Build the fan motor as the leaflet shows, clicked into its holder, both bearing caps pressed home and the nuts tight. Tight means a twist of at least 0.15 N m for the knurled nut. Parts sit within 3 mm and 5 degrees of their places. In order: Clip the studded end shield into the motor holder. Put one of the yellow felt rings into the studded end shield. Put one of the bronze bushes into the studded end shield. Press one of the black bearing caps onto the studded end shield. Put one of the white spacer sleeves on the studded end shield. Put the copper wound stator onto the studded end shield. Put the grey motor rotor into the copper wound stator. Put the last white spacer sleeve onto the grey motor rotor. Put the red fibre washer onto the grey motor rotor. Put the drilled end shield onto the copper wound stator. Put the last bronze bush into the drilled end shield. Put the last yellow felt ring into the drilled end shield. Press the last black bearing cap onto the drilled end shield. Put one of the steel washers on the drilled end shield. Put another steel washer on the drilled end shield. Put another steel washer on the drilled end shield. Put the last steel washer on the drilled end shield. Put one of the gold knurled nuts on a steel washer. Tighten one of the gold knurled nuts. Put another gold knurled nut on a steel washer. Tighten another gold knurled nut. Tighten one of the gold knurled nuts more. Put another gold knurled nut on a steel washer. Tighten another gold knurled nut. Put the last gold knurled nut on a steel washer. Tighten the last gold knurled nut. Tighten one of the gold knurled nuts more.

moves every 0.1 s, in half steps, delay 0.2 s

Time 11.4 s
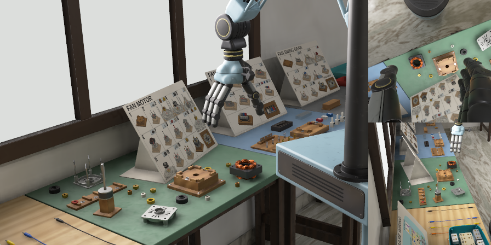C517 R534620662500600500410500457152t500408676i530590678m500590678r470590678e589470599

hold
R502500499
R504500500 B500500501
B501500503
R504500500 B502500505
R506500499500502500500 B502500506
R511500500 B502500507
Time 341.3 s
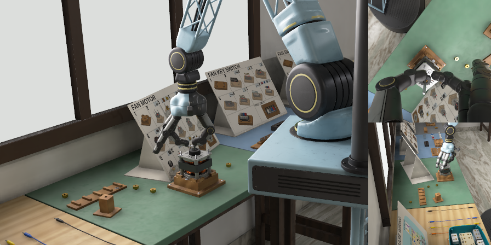C517 R500643657500600500400500499007t500483658i530607671m500514660r470600673e543474619

R500506500
hold
hold
R500504500
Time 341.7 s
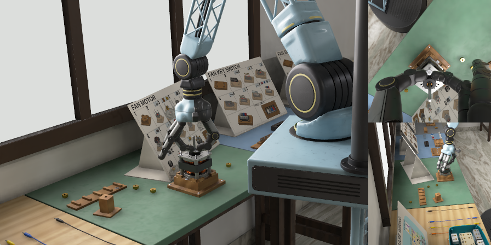C517 R501647657500600500400500499007t500483658i530607671m500513660r470600673e542476621

R503506501
R503508501
R500508500
R500508500
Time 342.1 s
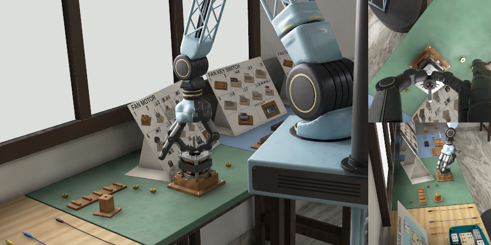C517 R502648657500600500400500499007t500483658i530607671m500513660r470600673e541476622

R500508500
R500506500
R500504500
hold
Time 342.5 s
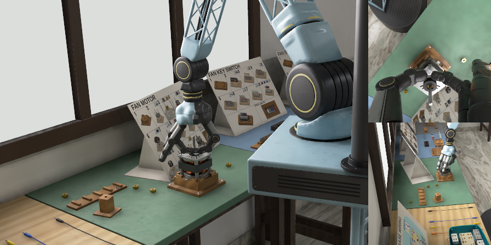C517 R502650657500600500400500499007t500483658i530607671m500513660r470600673e540477623

hold
hold
R499500498
R498500496
hold
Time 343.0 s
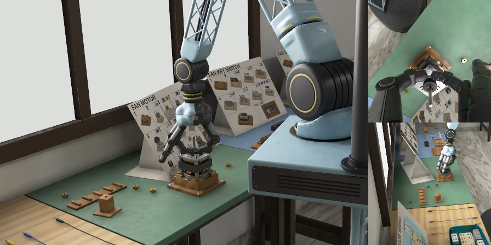C517 R502650657500600500400500499007t500483658i530607671m500513660r470600673e540477623

hold
hold
hold
hold
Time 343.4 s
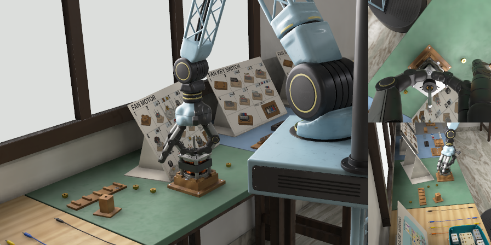C517 R501650657500600500400500499007t500483658i530607671m500513660r470600673e540477622

R499502498
R499504498
R500504500
R500504500
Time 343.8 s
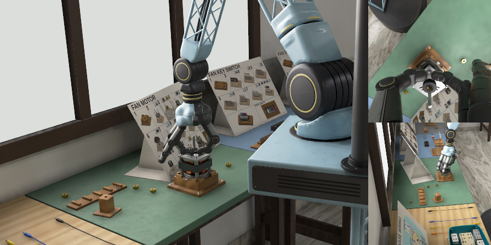C517 R501650657500600500400500499004t500484658i530607671m500511659r470600673e540478623

hold
R502506499
R502508499
R502510499
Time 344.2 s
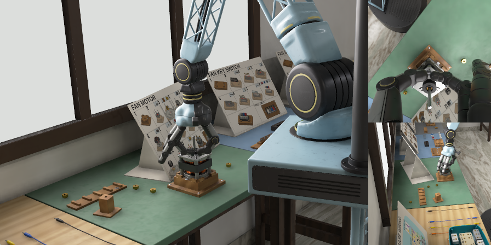C517 R501651657500600500400500499004t500484658i530607671m500511658r470600673e539478623

R501510497
R501510497
hold
hold
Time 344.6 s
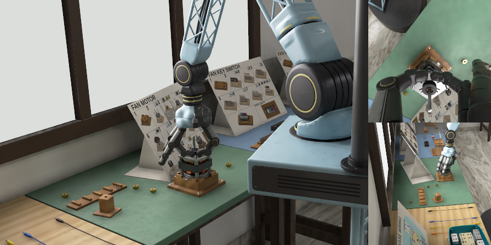C517 R501652657500600500400500499004t500484658i530607671m500512659r470600673e539479624

Rm500497499
Rt500501500m500499500
Rt500499500m500501500
hold
Rt500498500m500501500
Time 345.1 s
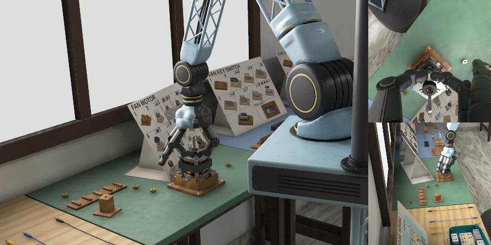C517 R501652657500600500400500499004t500484658i530607671m500512659r470600673e539479624

Rt500498500i500501499m500502500r500502499
Ri500509494m500503500r500512493
Ri500512491m500503501r500518489
Ri500510492r500517488
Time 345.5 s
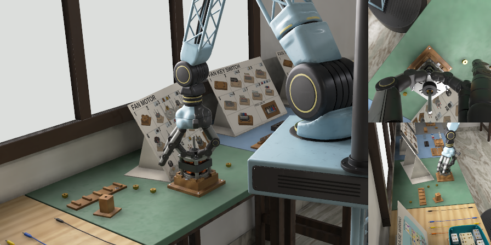C517 R501652657500600500400500499008t500482658i530608670m500513659r470602673e539479624

Ri500509493r500511492
Ri500510491r500507494
R500496500i500508493r500504497
R500494500r500503498
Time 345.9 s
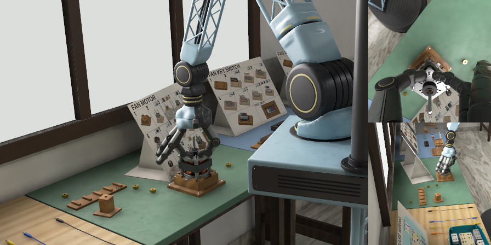C517 R501652657500600500400500499010t500482658i530620662m500516660r470622659e539479624

R500488500i500505496
R500484500
R500478500
R497476499
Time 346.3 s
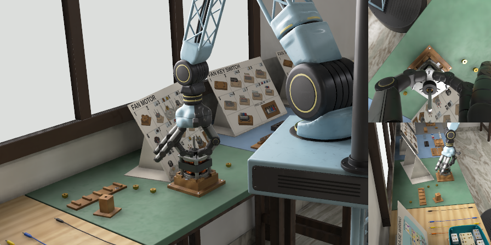C517 R501651657500600500400500499010t500482658i530623659m500516660r470625657e540477622

R494476496
R491476495
R494484496
hold
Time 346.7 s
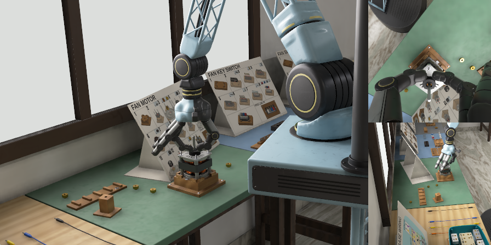C517 R501646656500600500400500499010t500482658i530625657m500516660r470625657e542474619

hold
hold
hold
R480498496500502500500
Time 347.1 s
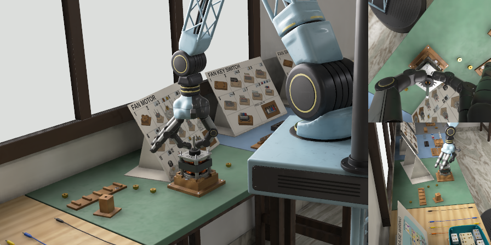C517 R500644656500600500400500499010t500482658i530625657m500516660r470625657e542474619

R457494493500504500500
R432492487500506500500
R418492484500508500500
R407500489500512500500
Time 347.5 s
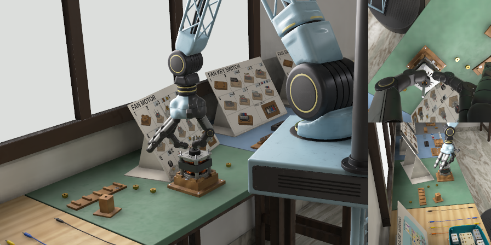C517 R494643655500600500400500501010t500482658i530625657m500516660r470625657e538475617

R406512497500518500500
R409526508500524500500
R415536517500528500500
R418542522501530502500
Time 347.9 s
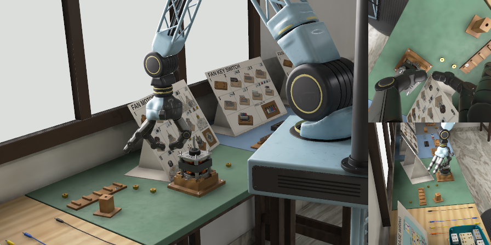C517 R474645654501600500401501512010t500482658i530625657m500516660r470625657e525481617

R420544523503530501500
R420544521503528501500
R420546521501528502500
R423548524501532502500
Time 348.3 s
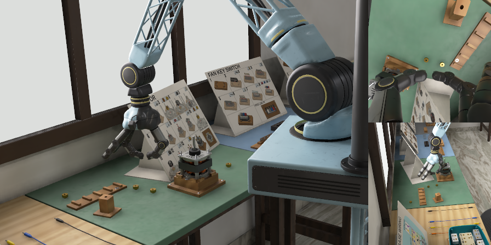C517 R457654658501600500406501534010t500482658i530625657m500516660r470625657e510493619

R429550528501532502500
R437558526501528502500
R451566527503522501500
R469562519503514503500
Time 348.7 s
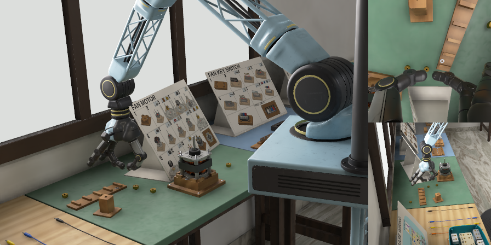C517 R440664664501600499416501555010t500482658i530625657m500516660r470625657e497507621

R486548508
R500524504
R501508502501500502500
hold
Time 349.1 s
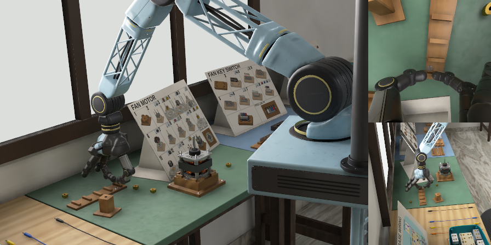C517 R435676667501600500422501562011t500482658i530625657m500516660r470625657e491516623

hold
R501504502
R499508503
R498512501
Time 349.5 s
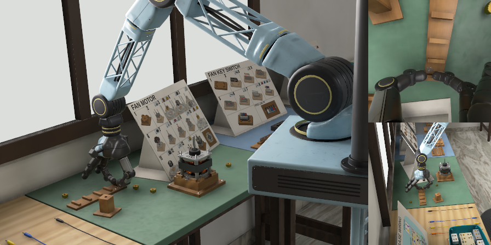C517 R434677667500600500422500562011t500482658i530625657m500516660r470625657e491517624

R500512500
R502510499
R502508499
R500506500
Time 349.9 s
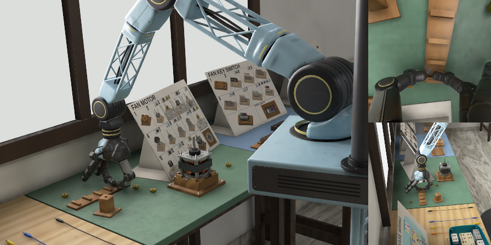C517 R434679667500600500422500562010t500482658i530625657m500516660r470625657e491518624

R500504500
R500504500
Rm500501501
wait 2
Rt500503501m500498501
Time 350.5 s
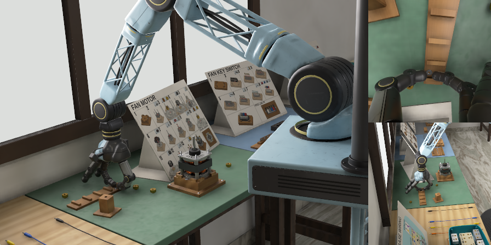C517 R434680667500600500422500562010t500482657i530625657m500515659r470625657e490519624

Rt500504501m500496501
Rt500504501
Rt500500499m500499500
Rt500501498i500497503m500496497r500498502
Rt500502498i500493506m500495497r500493506
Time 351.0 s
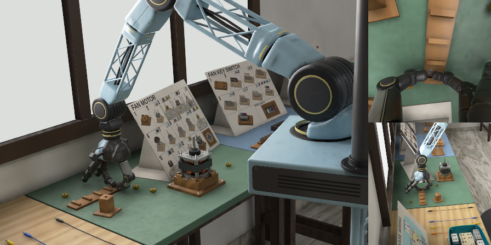C517 R434680667500600500422500562007t500484658i530625657m500514660r470625657e490519624

R502502499i500493506r500491507
R502498499i500492506r500492507
R502492499t500503499i500492506r500492506
R501486497i500492506r500492505
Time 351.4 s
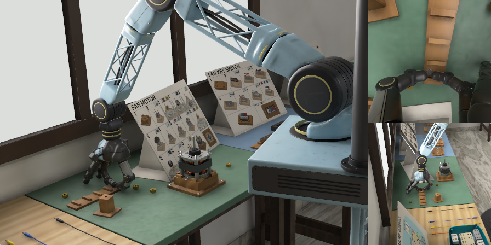C517 R434680667500600500422500562008t500483658i530617663m500514660r470616664e490519624

R499482498i500492505r500494504
R500482500r500495503
R499482503i500496502r500494503
R499480503i500495503
